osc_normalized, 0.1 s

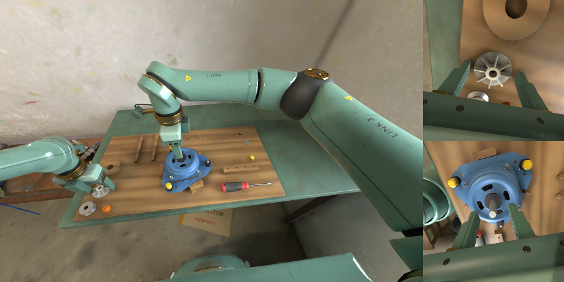R 453 65 166, -1 0 -100, 100 1 -1, 47. L 412 369 28, 0 0 -100, 1 -100 0, 72. Base. Camera 163 -8 522, 65 -7 -75, -11 -99 0

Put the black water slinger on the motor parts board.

[0.003, 0.001, -0.073, 0.000, 0.000, 0.000, 0.15, -0.002, -0.022, 0.080, 0.001, 0.001, -0.022, 0.38, 0.000, 0.000, 0.000]
